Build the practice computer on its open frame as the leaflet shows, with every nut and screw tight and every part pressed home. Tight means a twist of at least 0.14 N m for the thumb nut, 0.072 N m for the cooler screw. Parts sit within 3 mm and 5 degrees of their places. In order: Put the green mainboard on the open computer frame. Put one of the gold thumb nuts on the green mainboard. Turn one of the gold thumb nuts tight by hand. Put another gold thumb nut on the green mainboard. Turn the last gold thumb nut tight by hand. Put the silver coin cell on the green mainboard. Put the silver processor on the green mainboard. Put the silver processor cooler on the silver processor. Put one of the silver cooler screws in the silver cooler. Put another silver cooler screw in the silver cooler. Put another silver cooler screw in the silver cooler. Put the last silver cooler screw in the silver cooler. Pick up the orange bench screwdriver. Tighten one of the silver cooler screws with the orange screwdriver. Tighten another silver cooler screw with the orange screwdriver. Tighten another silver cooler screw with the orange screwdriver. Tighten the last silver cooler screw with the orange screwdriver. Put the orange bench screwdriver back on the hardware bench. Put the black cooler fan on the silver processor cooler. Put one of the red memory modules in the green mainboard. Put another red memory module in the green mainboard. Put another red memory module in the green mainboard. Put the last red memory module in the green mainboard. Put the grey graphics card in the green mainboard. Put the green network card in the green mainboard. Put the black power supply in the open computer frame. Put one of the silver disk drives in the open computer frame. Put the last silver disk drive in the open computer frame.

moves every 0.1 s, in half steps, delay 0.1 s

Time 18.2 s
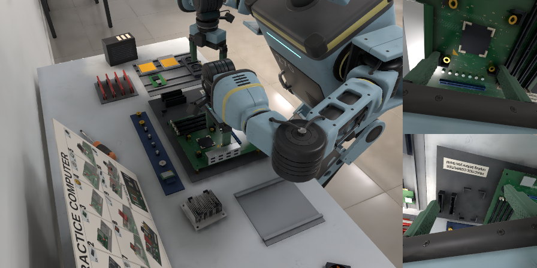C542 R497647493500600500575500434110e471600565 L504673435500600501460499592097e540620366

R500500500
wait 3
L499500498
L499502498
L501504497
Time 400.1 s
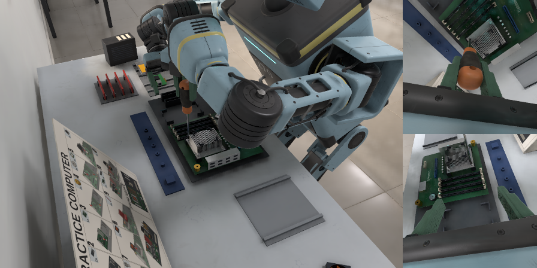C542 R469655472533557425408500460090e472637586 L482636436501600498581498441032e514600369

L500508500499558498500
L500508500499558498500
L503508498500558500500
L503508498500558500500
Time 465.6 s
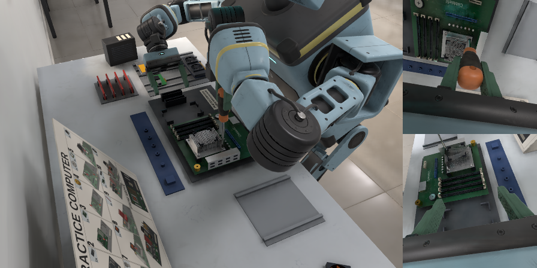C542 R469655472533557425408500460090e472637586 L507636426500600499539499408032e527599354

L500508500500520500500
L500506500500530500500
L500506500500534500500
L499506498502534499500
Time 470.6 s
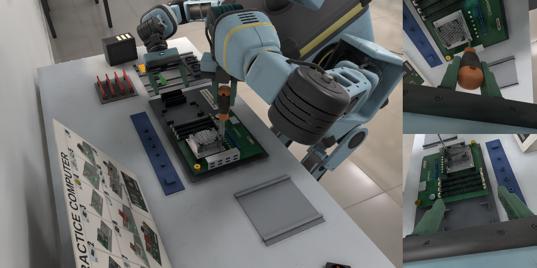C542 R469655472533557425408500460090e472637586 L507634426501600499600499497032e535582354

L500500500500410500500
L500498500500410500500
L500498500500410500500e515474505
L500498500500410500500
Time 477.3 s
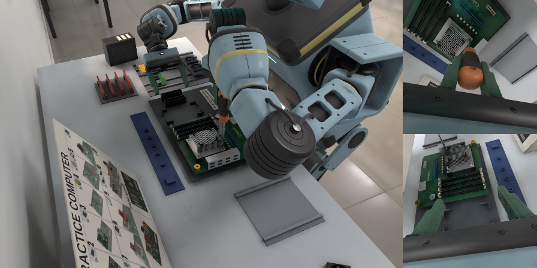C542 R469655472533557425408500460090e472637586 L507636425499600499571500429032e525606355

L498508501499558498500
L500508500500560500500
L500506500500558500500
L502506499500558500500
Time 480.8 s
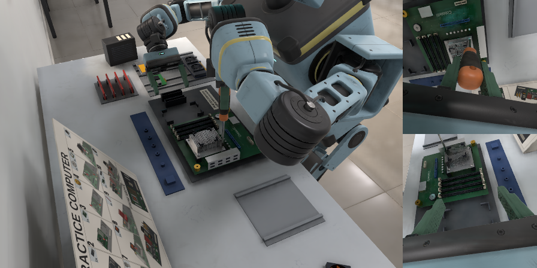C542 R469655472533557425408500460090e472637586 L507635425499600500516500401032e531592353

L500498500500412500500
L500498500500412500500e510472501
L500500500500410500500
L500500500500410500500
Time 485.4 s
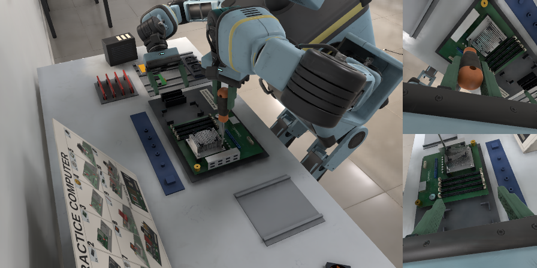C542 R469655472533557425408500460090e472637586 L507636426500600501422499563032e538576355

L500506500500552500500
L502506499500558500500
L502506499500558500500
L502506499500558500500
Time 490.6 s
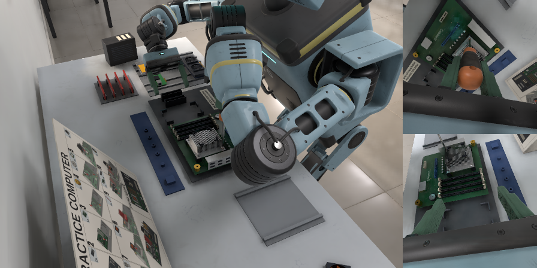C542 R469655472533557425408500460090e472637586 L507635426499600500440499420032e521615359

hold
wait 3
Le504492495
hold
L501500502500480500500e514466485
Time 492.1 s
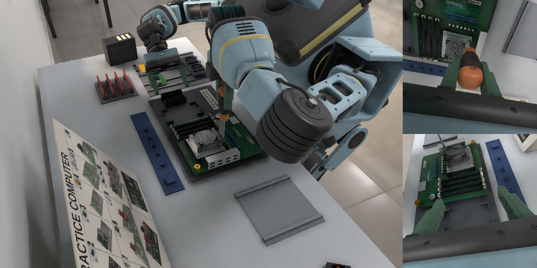C542 R469655472533557425408500460090e472637586 L507635426500600499554499416032e531592353

L500500500500410500500
L500498500500410500500
L500498500500410500500e513474502
L500500500500410500500
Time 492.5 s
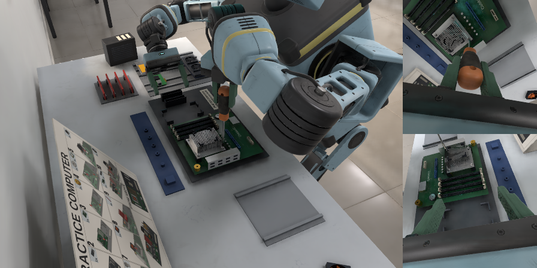C542 R469655472533557425408500460090e472637586 L507635426500600499595499469032e533586354

L501500502500412500500
L501500502500410500500
L500500500500410500500
L500500500500410500500
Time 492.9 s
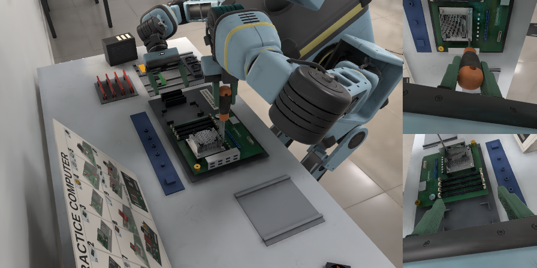C542 R469655472533557425408500460090e472637586 L507635426501600500593500536032e535582354

L500498500500410500500
L500498500500412500500
L500500500500410500500e515474502
L500500500500410500500
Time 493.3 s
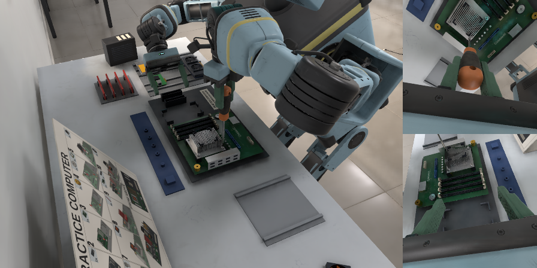C542 R469655472533557425408500460090e472637586 L507635426501600500550500587032e538577355

L498498501500410500500e506492499
L502500499501410502500
L500500500500412500500e502500496
L500498500500412500500e498504497
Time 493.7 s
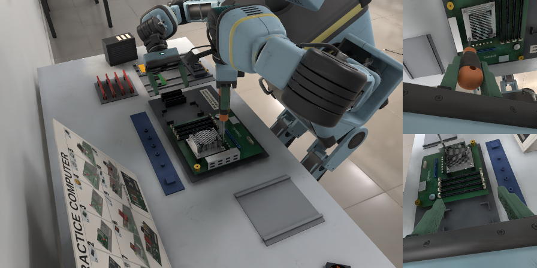C542 R469655472533557425408500460090e472637586 L507635426500600501484499599032e539576355

L500500500500410500500
L498500501500410500500e501502497
L501500502500410500500
L500500500500430500500
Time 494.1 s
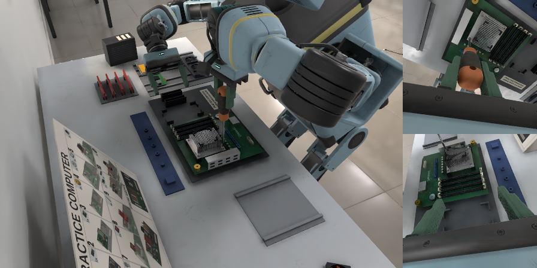C542 R469655472533557425408500460090e472637586 L507635426500600501425500567032e539576355

L500498500500468500500
hold
L502500499501500502500
hold
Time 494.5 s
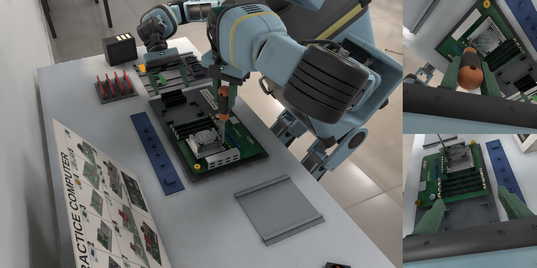C542 R469655472533557425408500460090e472637586 L507635426499600501417499555032e540575356

L500500500500500500500
hold
hold
hold
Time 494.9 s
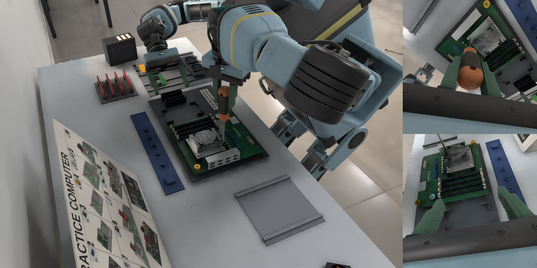C542 R469655472533557425408500460090e472637586 L507635426499600501417499555032e540575356

hold
L499500498
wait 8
L498500501
L498502501
L500504500
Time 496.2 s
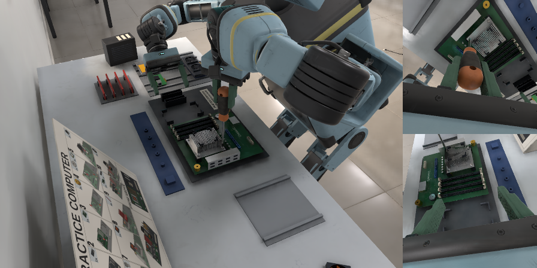C542 R469655472533557425408500460090e472637586 L507635426499600501417499555032e539575356

L500504500
L500504500
L500504500
L500504500
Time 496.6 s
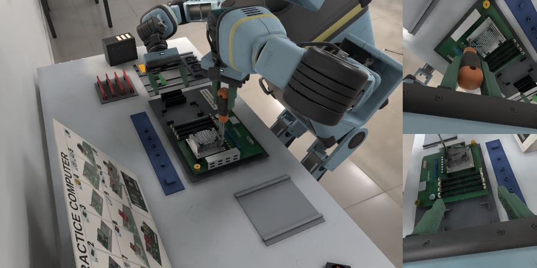C542 R469655472533557425408500460090e472637586 L507636426500600501417499555032e539575355

L500506500
hold
L500504500
hold
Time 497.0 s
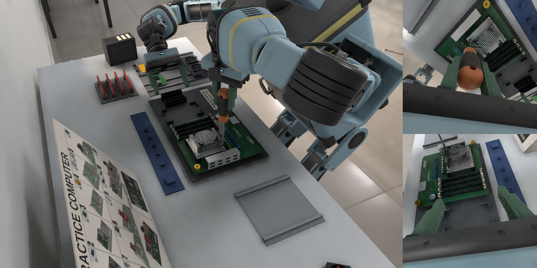C542 R469655472533557425408500460090e472637586 L507636426499600501417499555032e539575355

hold
hold
L500506500
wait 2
L500506500500512500500
L500508500500536500500
L500508500500552500500
L502506499500556500500
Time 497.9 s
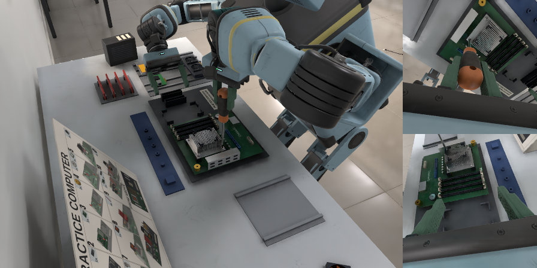C542 R469655472533557425408500460090e472637586 L507636426500600500431499573032e538577355

L498506497502558499500
L498506497502558499500
L500506500500558500500
L501506502498558501500
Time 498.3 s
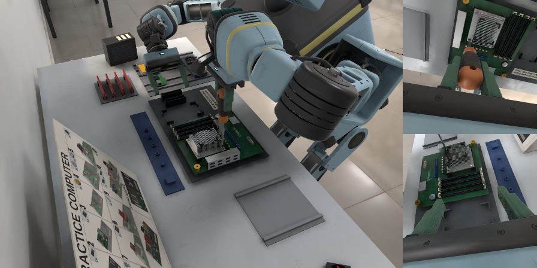C542 R469655472533557425408500460090e472637586 L507636426500600501468499595032e536582354

L500508500500558500500
L500506500500558500500
L500506500500558500500
L500506500500558500500
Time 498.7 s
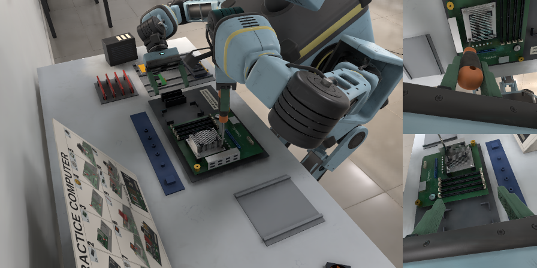C542 R469655472533557425408500460090e472637586 L507636426500600500511500599032e534586353

L501508497500558500500
L501506497500558500500
L501506497500558500500
L499506498500558500500
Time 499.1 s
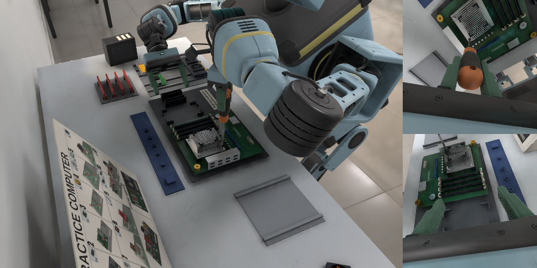C542 R469655472533557425408500460090e472637586 L507636426500600501552499586032e533590353

L497508499499558498500
L499508498500558500500
L501506502498558501500
L501506502498558501500
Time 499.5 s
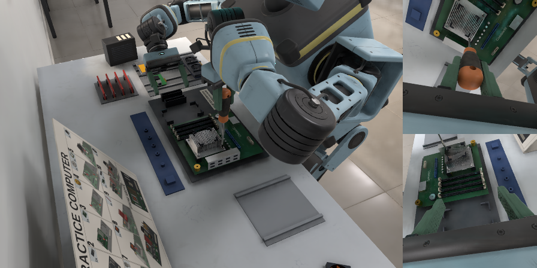C542 R469655472533557425408500460090e472637586 L507636426501600500583500556032e531594353

L499506498500558500500
L499508498500558500500
L499506498500558500500
L499506498500558500500
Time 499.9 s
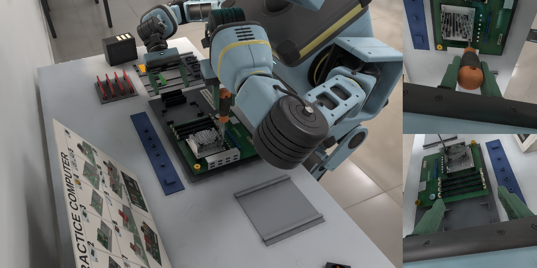C542 R469655472533557425408500460090e472637586 L507636426500600500599500516032e529597353

L500506500500558500500
L500508500500558500500
L500506500500558500500
L500506500500558500500
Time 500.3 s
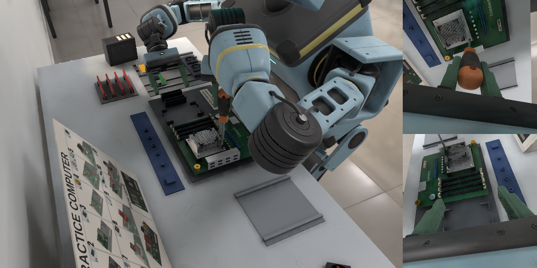C542 R469655472533557425408500460090e472637586 L507636426500600499596500473032e527601354

L500508500500558500500
L500506500500558500500
L500506500500558500500
L500508500500560500500
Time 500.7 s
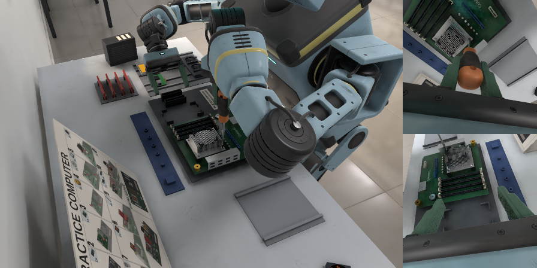C542 R469655472533557425408500460090e472637586 L507636426500600499576500435032e526605355

L500508500500558500500
L500506500500558500500
L502506499500558500500
L502506499500558500500
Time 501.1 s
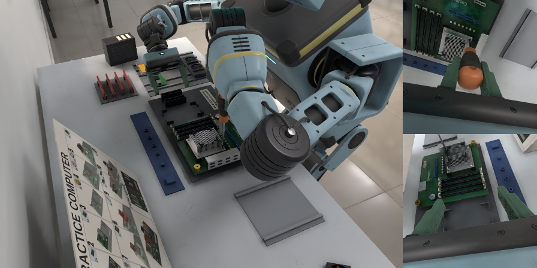C542 R469655472533557425408500460090e472637586 L507636426499600499541500409032e524608356

L502506499500558500500
L498508501499558498500
L498506501499558498500
L502506499500558500500
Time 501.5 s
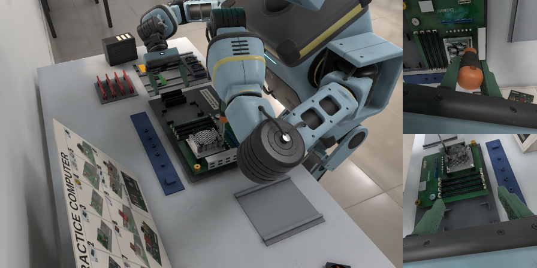C542 R469655472533557425408500460090e472637586 L507636426499600499499499400032e523611357

L502506499500558500500
L498508501499558498500
L496506498501558497500
L500506496502558499500
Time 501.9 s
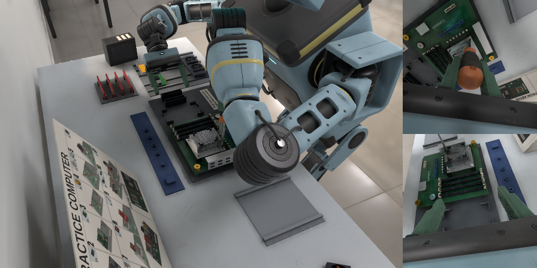C542 R469655472533557425408500460090e472637586 L507636426499600500457499410032e522615358

L502502499500544500500
L503498501498516501500
L498496501499498498500
L498496501499492498500
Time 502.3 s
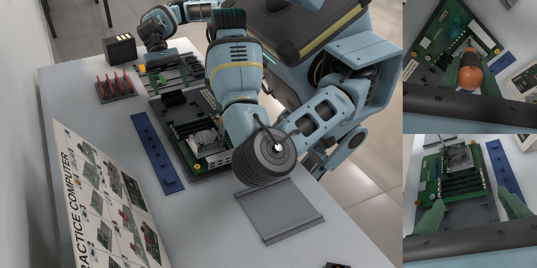C542 R469655472533557425408500460090e472637586 L507636425499600500442499418032e521616358

L502498499500492500500
L502496499
hold
L500496500
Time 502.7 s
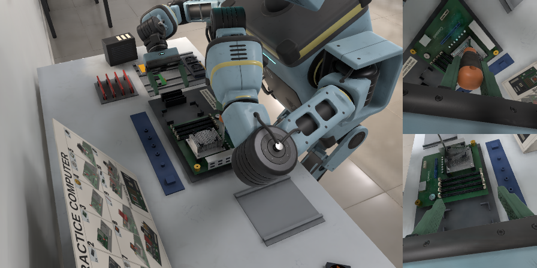C542 R469655472533557425408500460090e472637586 L507635425499600500445499416032e521616358

L500496500
hold
hold
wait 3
Le504490495
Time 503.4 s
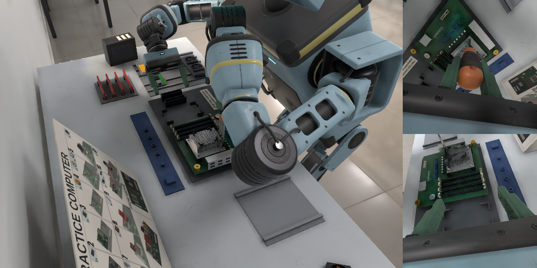C542 R469655472533557425408500460090e472637586 L507635425499600500445499416032e521615358

hold
L500498500500480500500e513466487
L500498500500444500500e530426477
Re500496500 L500498500500418500500e542402477
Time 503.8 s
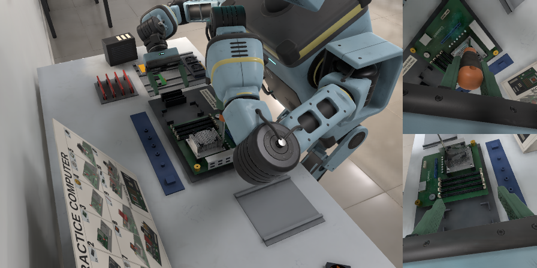C542 R469655472533557425408500460090e472637586 L507635425499600499456499410032e525606355

L500498500500410500500e536418486
L502500499501412502500
L502500499501412502500e516472495
L500500500500410500500
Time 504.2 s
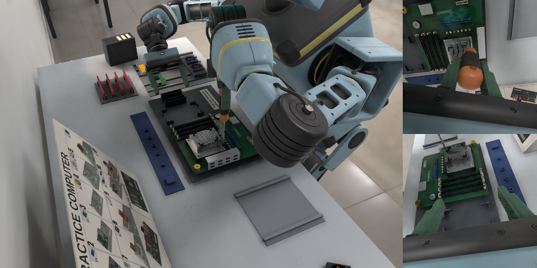C542 R469655472533557425408500460090e472637586 L507635425499600499521499402032e530594353

L501500502500410500500
L499500498502412499500e513476502
L498498497502412499500
L500498500500410500500
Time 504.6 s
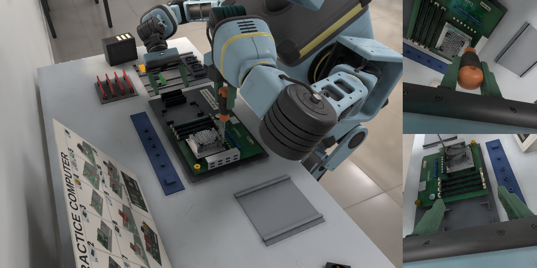C542 R469655472533557425408500460090e472637586 L507635425500600499578500437032e533589353

L500500500500410500500e509474504
L501500502500410500500e507482503
L501500502500412500500
L501500502500412500500
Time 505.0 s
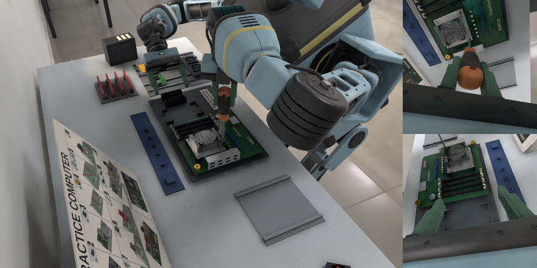C542 R469655472533557425408500460090e472637586 L507635426500600499600500501032e534585354

L500498500500410500500
L500498500500410500500e514474503
L499500498502410499500
L498498501500412500500
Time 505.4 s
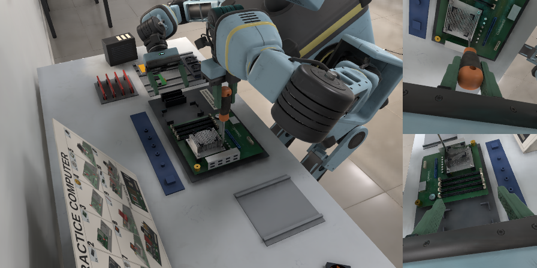C542 R469655472533557425408500460090e472637586 L507635426501600500577500564032e537580354

L500498500500412500500e513472506
L500500500500410500500e508486502
L500500500500410500500
L498500501500412500500e503498501
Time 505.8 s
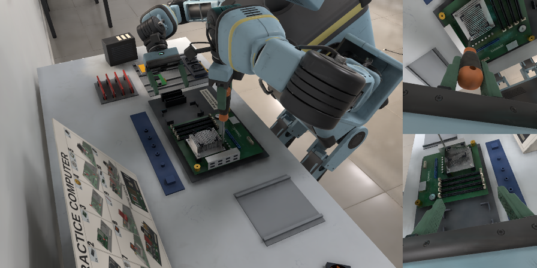C542 R469655472533557425408500460090e472637586 L507635426501600500519500598032e539576355

L498498501500410500500e498506497
L501500502500410500500
L502500499501410502500e501502497
L500500500500410500500
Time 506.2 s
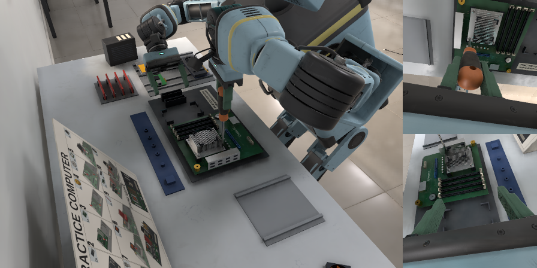C542 R469655472533557425408500460090e472637586 L507635426500600500453500589032e538577355

L499500498502410499500e503496501
L501500502500432500500
L500500500500468500500
hold
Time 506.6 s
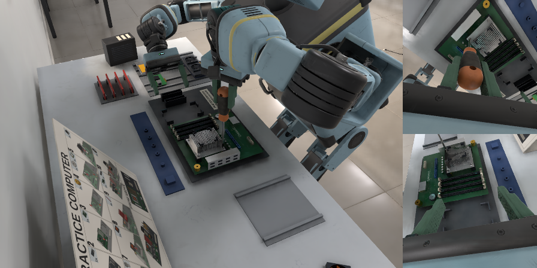C542 R469655472533557425408500460090e472637586 L507635426500600501413499550032e539575355

hold
L500500500500500500500
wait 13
L500502500
L500504500
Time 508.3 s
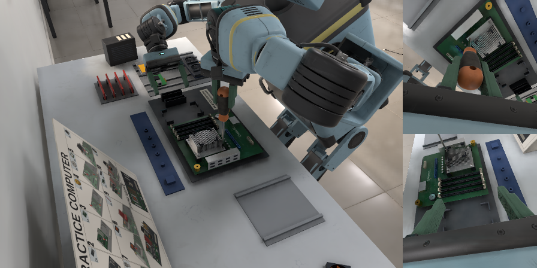C542 R469655472533557425408500460090e472637586 L507635426500600501413499549032e539576355

L500504500
L500504500
L500504500
L500506500
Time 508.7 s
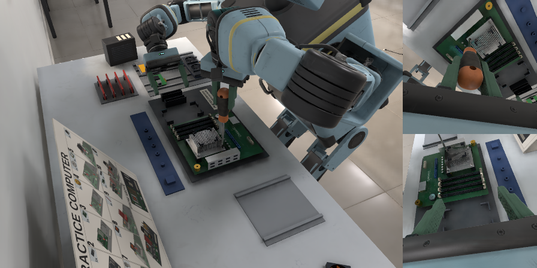C542 R469655472533557425408500460090e472637586 L507636426500600501413499549032e539576355

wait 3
L500504500
hold
hold
L500506500
hold
hold
L500508500500512500500
L500508500500536500500
L500506500500552500500
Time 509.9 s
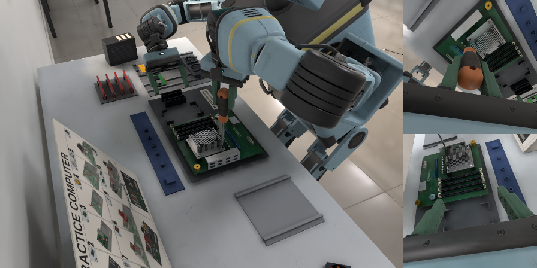C542 R469655472533557425408500460090e472637586 L507636426500600501417499555032e538577355

L500506500500556500500
L500506500500558500500
L500506500500558500500
L502506499500558500500
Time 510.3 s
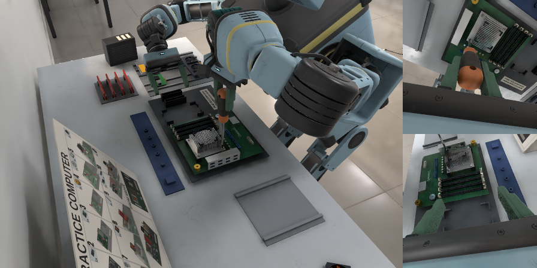C542 R469655472533557425408500460090e472637586 L507636426500600501447499585032e536581354

L502506499500558500500
L502506499500558500500
L501506497500558500500
L498506501499558498500
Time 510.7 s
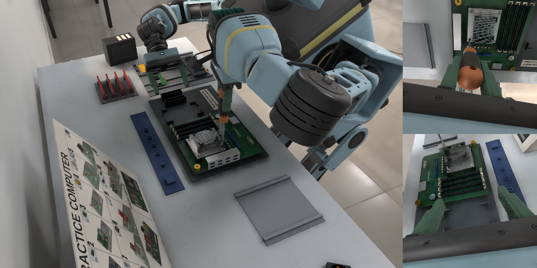C542 R469655472533557425408500460090e472637586 L507636426500600501488499599032e535585353

L497508499499558498500
L499506498500558500500
L500506500500558500500
L500506500500558500500
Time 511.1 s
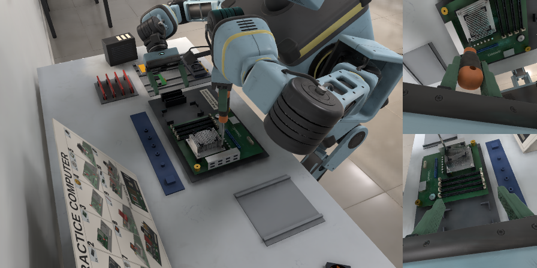C542 R469655472533557425408500460090e472637586 L507636426501600500530499595032e532589353

L500506500500558500500
L500508500500558500500
L500506500500558500500
L500506500500558500500
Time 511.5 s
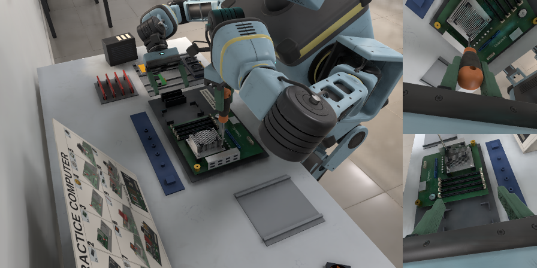C542 R469655472533557425408500460090e472637586 L507636426501600500568500574032e531593353

L500506500500558500500
L500508500500558500500
L500506500500558500500
L500506500500558500500
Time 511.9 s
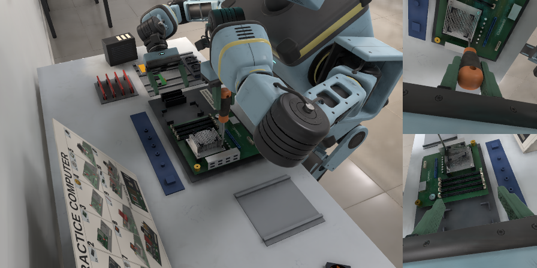C542 R469655472533557425408500460090e472637586 L507636426501600499592500538032e529597354

L500506500500558500500
L500508500500558500500
L500506500500558500500
L500506500500558500500
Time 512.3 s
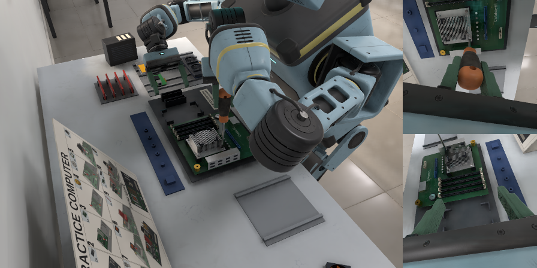C542 R469655472533557425408500460090e472637586 L507636426500600499600500496032e527600354

L498506497502558499500
L500506500500558500500
L500508500500558500500
L500506500500560500500
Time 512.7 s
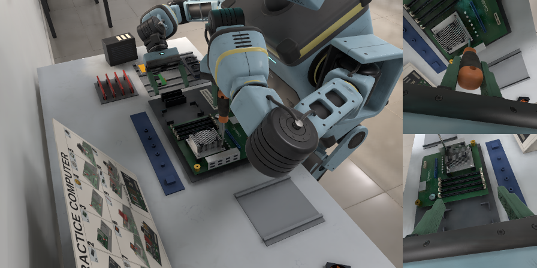C542 R469655472533557425408500460090e472637586 L507636426500600499586500450032e526604355

L500506500500558500500
L500506500500558500500
L500508500500558500500
L500506500500558500500
